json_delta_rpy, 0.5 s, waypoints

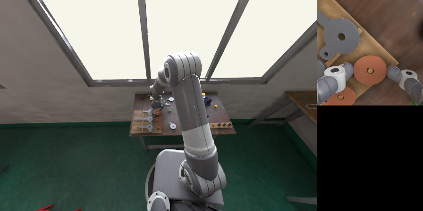R 530 226 792, 0 0 -100, 75 -66 0, 51, tips 0 -38 176, 30 124 157, 0 36 178, -30 124 157. Base. Camera 13 164 1595, 59 6 -81, 10 -100 0

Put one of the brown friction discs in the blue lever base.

{"arm": {"position": {"x": 0.1, "y": 0.0, "z": 0.0}, "grip": 0.21, "thumb": {"thumb_x": 0.0, "thumb_y": 12.9, "thumb_z": -3.1}, "index": {"index_x": 0.0, "index_y": -14.6, "index_z": 11.4}, "middle": {"middle_x": 0.0, "middle_y": -18.6, "middle_z": -4.4}, "ring": {"ring_x": 0.0, "ring_y": -14.2, "ring_z": 11.4}}, "base": {"forward": 0.2, "left": 0.0, "turn_left": 0.0}}
